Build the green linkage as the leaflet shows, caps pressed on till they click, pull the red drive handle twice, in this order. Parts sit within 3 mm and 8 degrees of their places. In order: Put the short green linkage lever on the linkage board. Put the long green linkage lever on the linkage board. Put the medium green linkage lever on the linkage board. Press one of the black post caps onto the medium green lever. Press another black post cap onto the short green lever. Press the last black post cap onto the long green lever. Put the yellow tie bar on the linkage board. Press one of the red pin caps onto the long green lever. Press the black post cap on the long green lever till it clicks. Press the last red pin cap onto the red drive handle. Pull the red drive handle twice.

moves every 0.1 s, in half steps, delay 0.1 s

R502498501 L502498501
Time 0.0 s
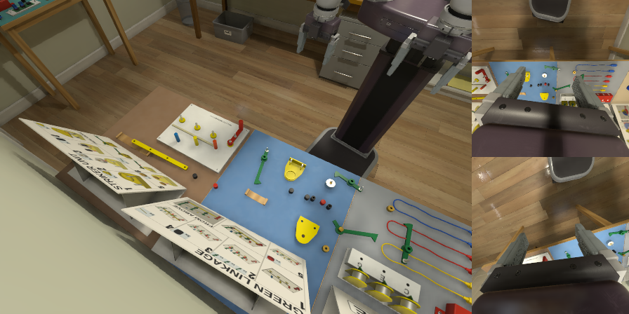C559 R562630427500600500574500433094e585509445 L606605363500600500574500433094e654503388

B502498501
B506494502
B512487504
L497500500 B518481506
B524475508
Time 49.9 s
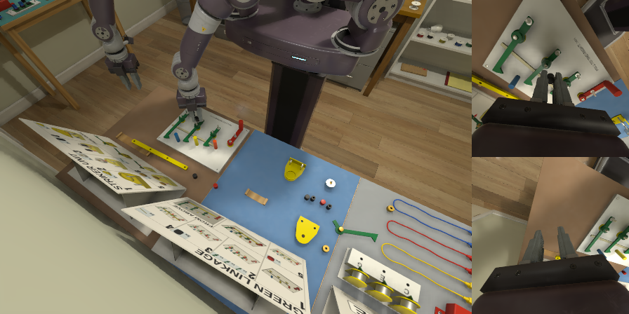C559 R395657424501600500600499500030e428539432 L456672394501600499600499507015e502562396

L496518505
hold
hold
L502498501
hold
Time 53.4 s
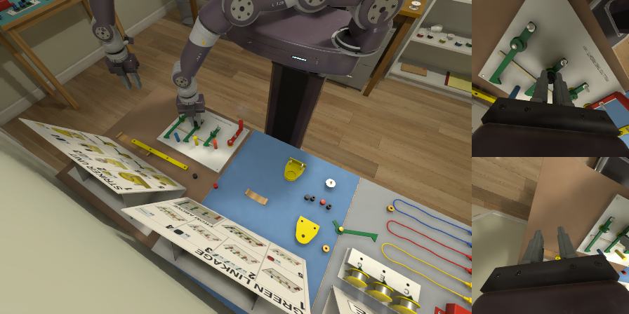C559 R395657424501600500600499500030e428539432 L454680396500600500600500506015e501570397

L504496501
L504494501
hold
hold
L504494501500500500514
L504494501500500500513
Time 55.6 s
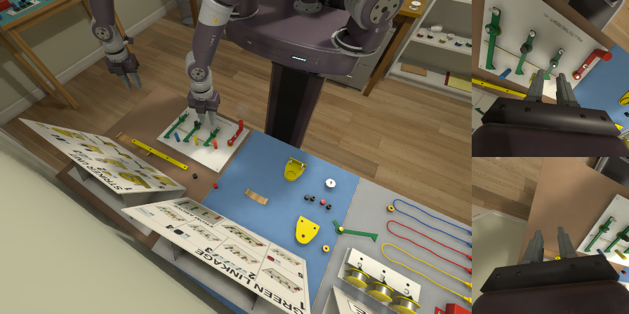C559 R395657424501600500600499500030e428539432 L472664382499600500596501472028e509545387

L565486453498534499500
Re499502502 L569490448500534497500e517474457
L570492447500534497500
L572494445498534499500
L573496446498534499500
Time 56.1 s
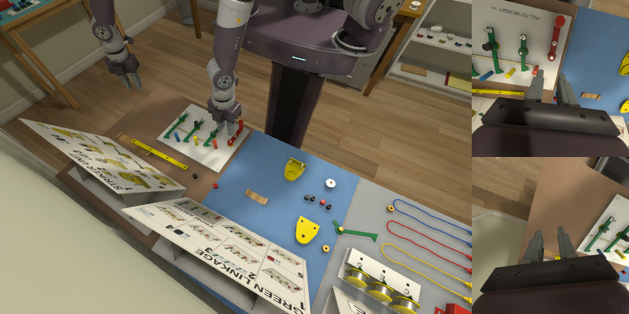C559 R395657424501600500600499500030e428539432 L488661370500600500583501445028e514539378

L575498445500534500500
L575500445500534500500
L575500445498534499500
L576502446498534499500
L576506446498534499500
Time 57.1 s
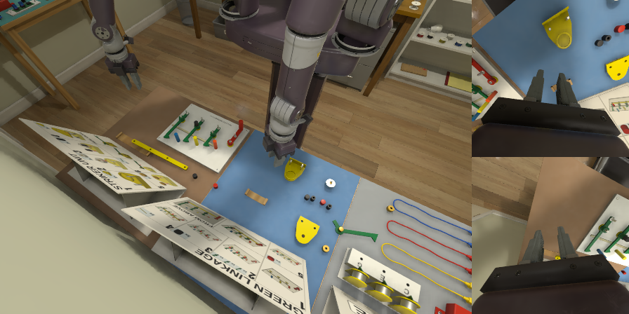C559 R395657424501600500600499500030e428539432 L528663341500600500532500405028e536537349

L561516452500534500500
L555518452500534500500
L550522453500534500500
L544524456500534500500
L540524461498534499500
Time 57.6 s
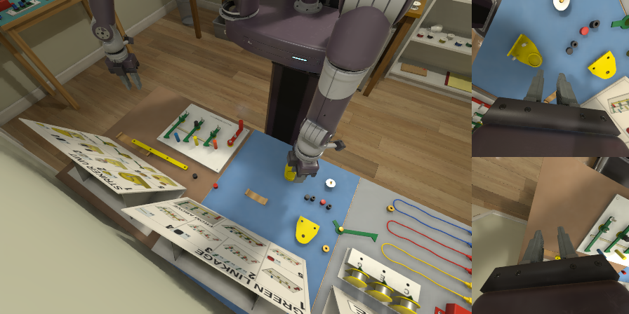C559 R395657424501600500600499500030e428539432 L546670328500600501496501400028e550543333

L533522467497532500500
L528522476497528500500
L521526481498518499500
L517528486
L510524491500502500500
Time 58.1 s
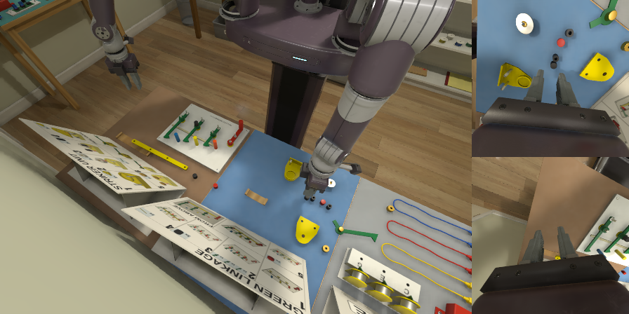C559 R395657424501600500600499500030e428539432 L553677322500600500472500404028e557551329

L504516495
L503508497
hold
hold
hold
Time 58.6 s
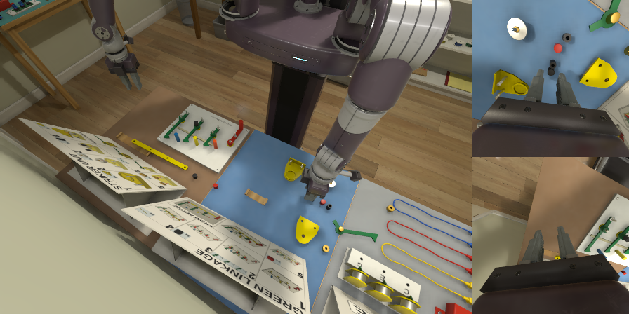C559 R395657424501600500600499500030e428539432 L554680320500600500472500404028e557554328

hold
L502500501
L502504501
L500510500
L500514500
L500520500
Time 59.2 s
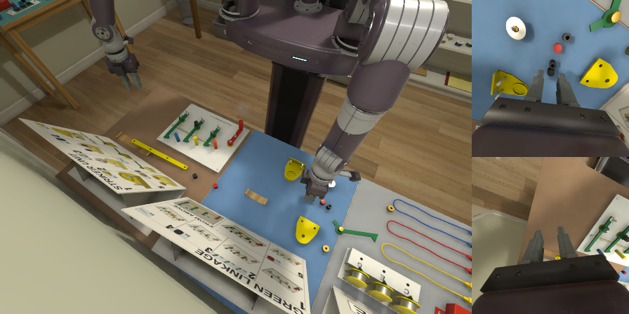C559 R395657424501600500600499500030e428539432 L554682320500600500472500404028e557555328

L502524501
L503522500
L503518500
L502512501
L502506501
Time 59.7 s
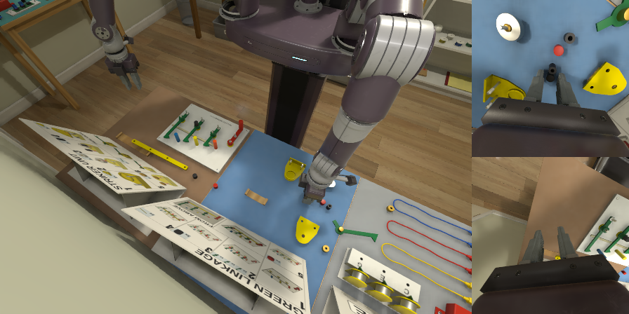C559 R395657424501600500600499500030e428539432 L554688320500600500472500404028e557561328

hold
hold
hold
L502498501499500502472
hold
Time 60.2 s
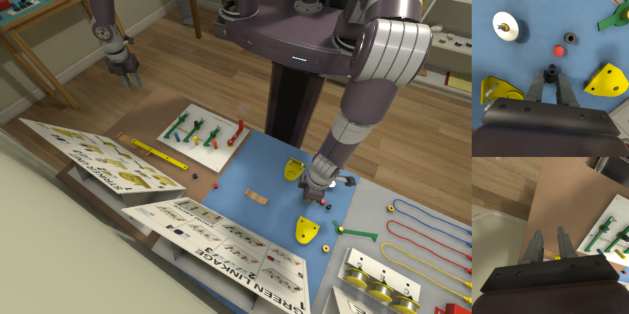C559 R395657424501600500600499500030e428539432 L554688320500600500472500404015e557562328

hold
L503500503
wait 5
L502500501
hold
hold
L500494503
L500484503
L498468506
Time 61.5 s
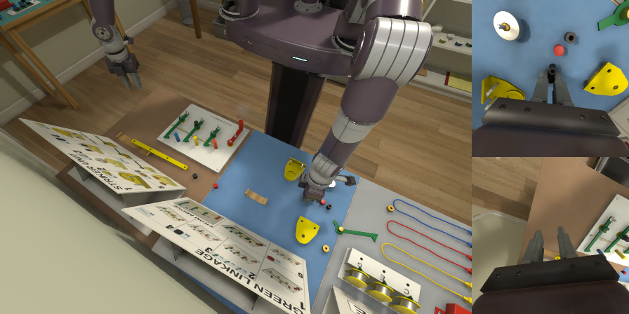C559 R395657424501600500600499500030e428539432 L553688320499600500472500404015e557561329

L491454511
L479446522
L466440534501498498500
L452442546501494498500
L443450556500490500500
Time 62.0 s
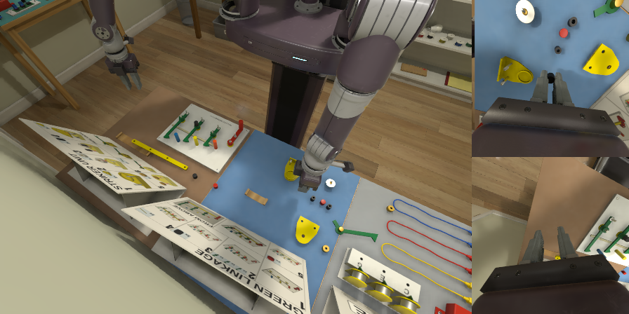C559 R395657424501600500600499500030e428539432 L547673325500600499473499404015e552549333

L435460563502486501500
L432468566502484501500
L429476566502482501500
L428480568502482501500
L430486569502484501500
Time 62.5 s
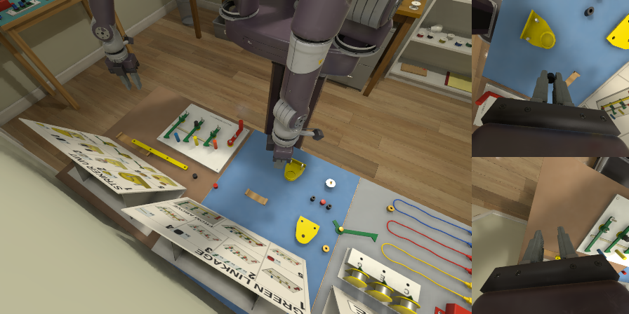C559 R395657424501600500600499500030e428539432 L527663341501600499488499401015e536538349

L428492568502484501500
L428496565502484501500
L428498565502484501500
L425500565502484501500
L425502568502484501500
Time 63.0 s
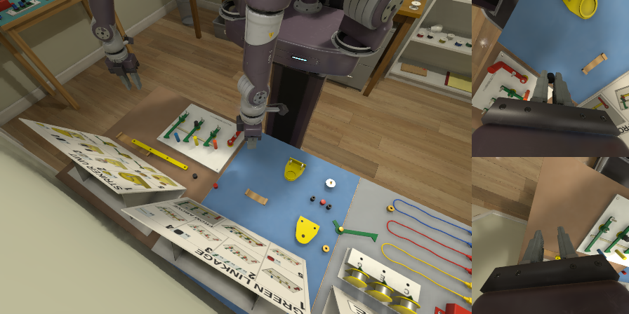C559 R395657424501600500600499500030e428539432 L506661358501600499504499400015e521536365

L424506567500484503500
L421512564502482501500
L419520563502480501500
L423526561502480501500
L431530557502478504500
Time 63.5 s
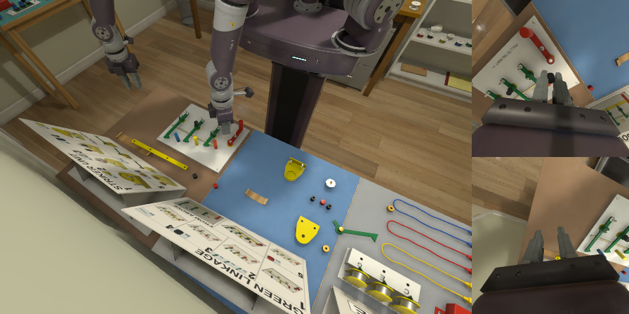C559 R395657424501600500600499500030e428539432 L482666377501600499523499403015e508545383

L441534549502480504500
L458538535500488503500
L476538522502494501500
L488528511
L496518505
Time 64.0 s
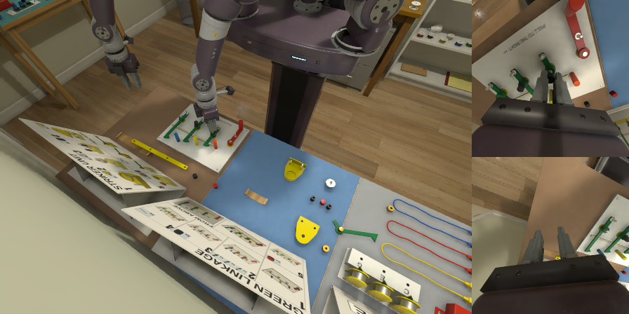C559 R395657424501600500600499500030e428539432 L471675385501600500533500406015e504555389

L502508501499500502500
hold
hold
L504500498
L504500495
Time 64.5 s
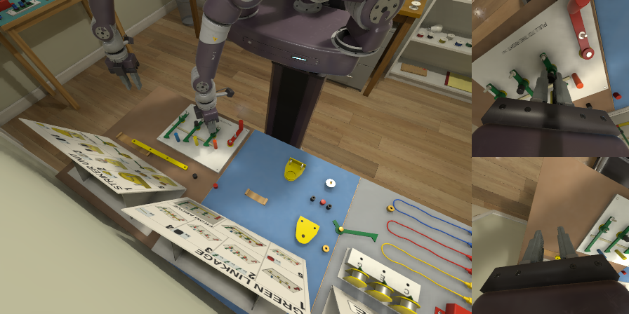C559 R395657424501600500600499500030e428539432 L471677386500600500533500406015e503557390

hold
L504500498
L504502501
L504504501
L503504500
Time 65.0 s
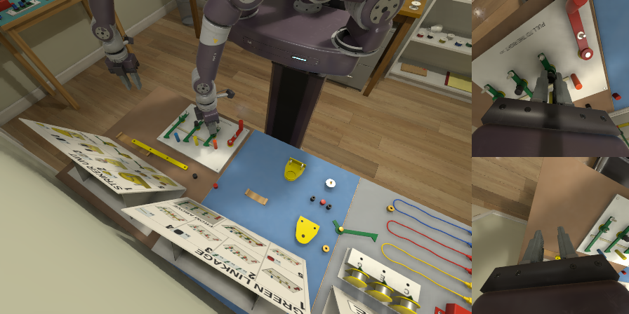C559 R395657424501600500600499500030e428539432 L471678385500600500533500406015e503558389

L503504500
L503504500
L503504500
L503504500
L503504500
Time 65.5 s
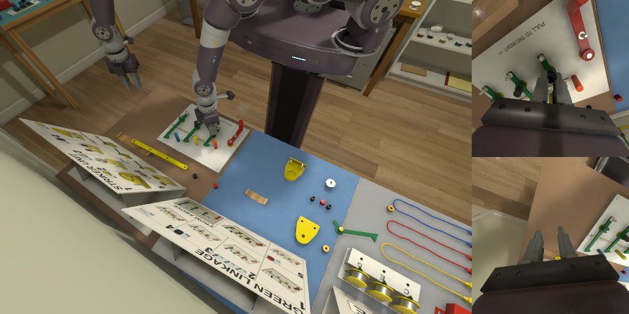C559 R395657424501600500600499500030e428539432 L471679385500600500533500406015e503559389

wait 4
L503502500
L504504501
L503506500
L503510500
L503510500
L503512500
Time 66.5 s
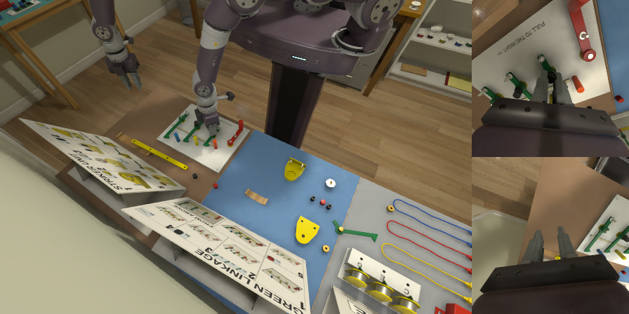C559 R395657424501600500600499500030e428539432 L471680385500600500533500406015e503560389

hold
hold
L504508498
L504504498
L504500498
L504496498
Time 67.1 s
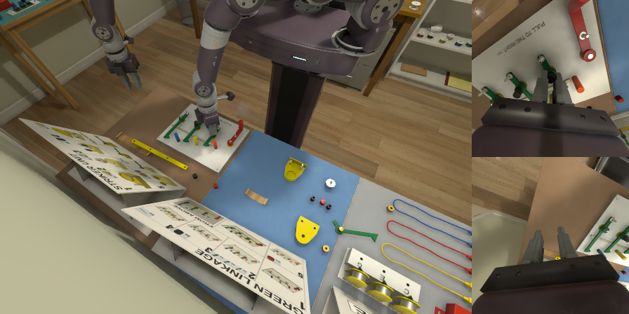C559 R395657424501600500600499500030e428539432 L471680385500600500533500406015e503560389

L504494498
hold
L504492498
hold
hold
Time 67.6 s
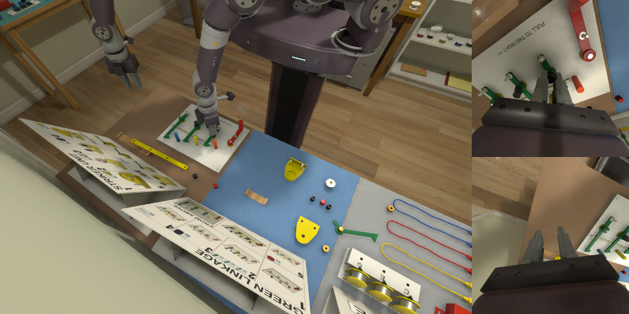C559 R395657424501600500600499500030e428539432 L471679385500600500533500406015e503559389

hold
L503496500
L503494500
L502490501
L502488501
L502488501
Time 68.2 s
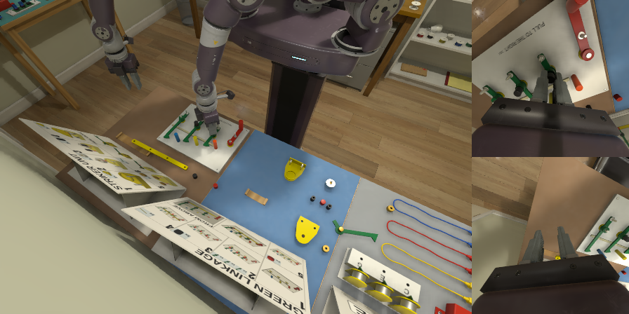C559 R395657424501600500600499500030e428539432 L471678385500600500533500406015e503558389

L502490501
hold
hold
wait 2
L502500501
hold
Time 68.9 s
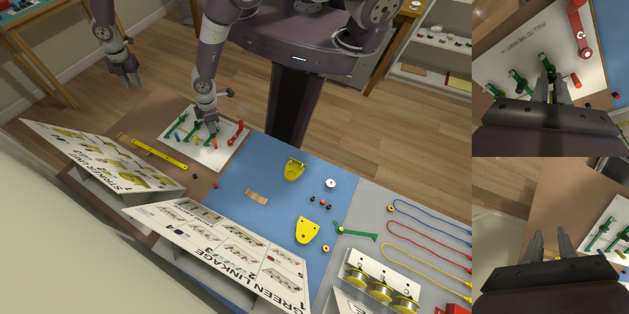C559 R395657424501600500600499500030e428539432 L471676385500600500533500406015e503557389

L502502501
L502504501
L502506501
L502504501
L504504501
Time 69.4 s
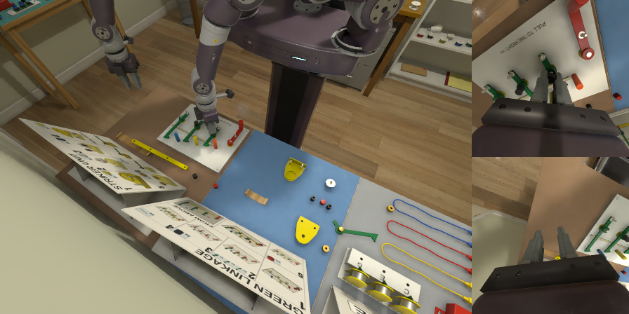C559 R395657424501600500600499500030e428539432 L471678385500600500533500406015e503558389

L504506501
L503508503
L502506501
L502504501
hold
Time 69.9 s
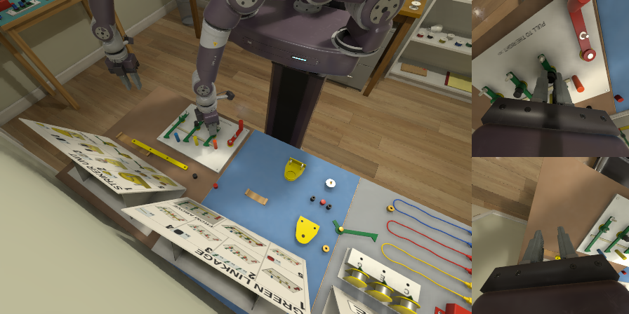C559 R395657424501600500600499500030e428539432 L471680385500600500533500406015e503560389

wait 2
L502504501
L502508501
L502510501
L502512501
L502514501
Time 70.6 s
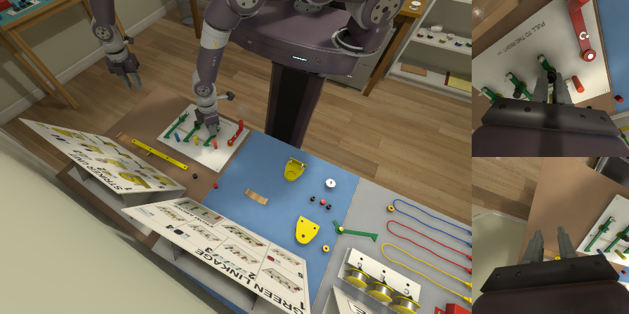C559 R395657424500600500600500500030e428539432 L471680385500600500533500406015e503560389

L502516501
hold
hold
L502512501
L502508501
L502504501
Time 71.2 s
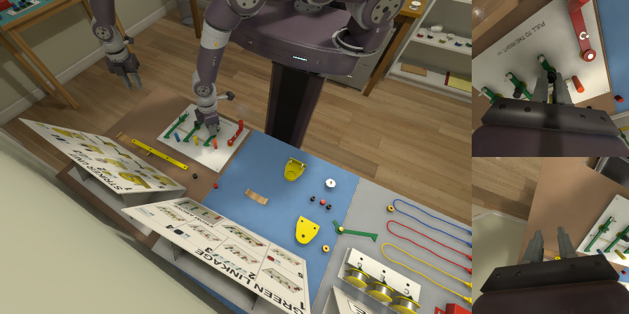C559 R395657424501600500600499500030e428539432 L471680385500600500533500406015e503560389

L502500501
L502496501
L502494501
hold
hold
L500494503500500500514
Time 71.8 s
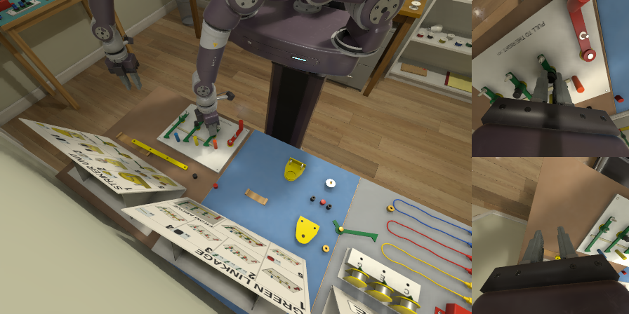C559 R395657424501600500600499500030e428539432 L471680385500600500533500406015e503560389

L500494503500500500513
hold
hold
hold
hold
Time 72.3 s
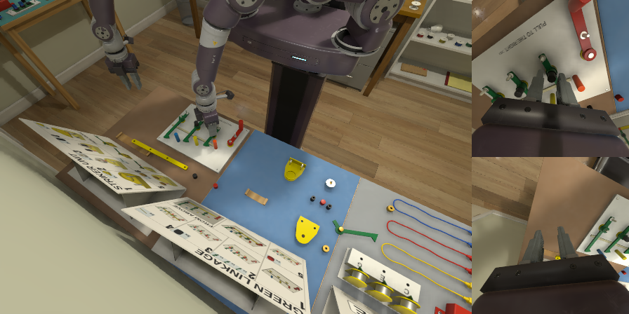C559 R395657424501600500600499500030e428539432 L471679385500600500533500406028e503560389

hold
L503498500
L504498498
hold
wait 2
L504492501
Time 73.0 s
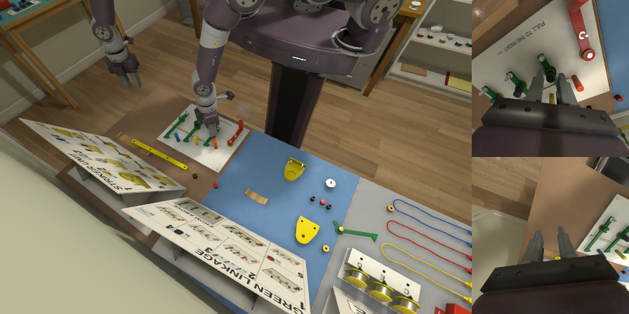C559 R395657424501600500600499500030e428539432 L471679385500600500533500406028e503560389

L506482499
L511468493
L520456485
L536452475
L551452467500502500500
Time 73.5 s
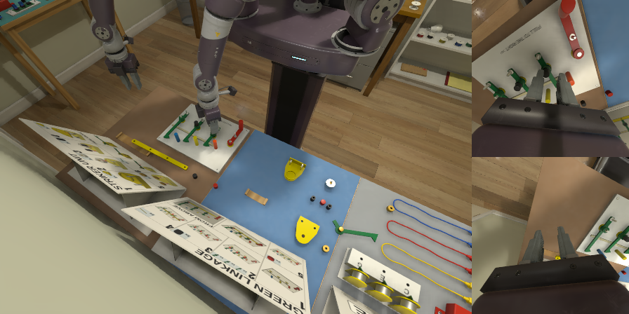C559 R395657424501600500600499500030e428539432 L476670382500600500533500406028e506550387

L564456457500510500500
L576462449500520500500
R508498496 L583470444501524498500
R513498487 L584474443500526497500
R520498475 L586480441498526499500
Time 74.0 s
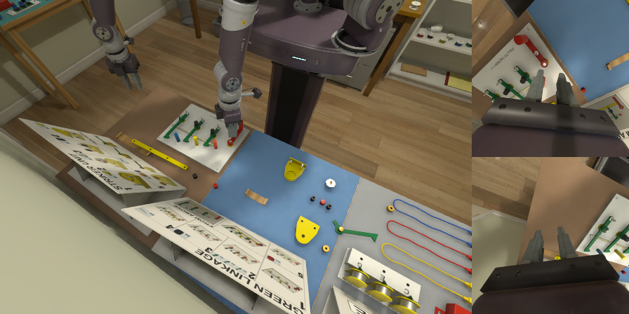C559 R396657424501600500600499500030e428539432 L493661369499600501518501402028e514539378

R528498463e503500487 L586484441498526499500e535476443
R539500450 L584490440498524499500
R550502437 L584496440498524499500
R559502429 L583498441500524500500
R562502422 L581500443501524498500
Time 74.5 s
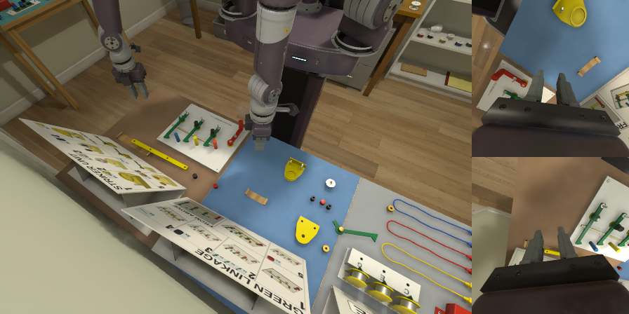C559 R405658410500600500600500500030e432537422 L516658353500600500494500400028e525532362

R565504422 L578504440501524498500
R565504422 L577508439500524500500
R562504422 L577512436500524500500
R564506423 L578512435498526499500
R564510423 L578516438498526499500
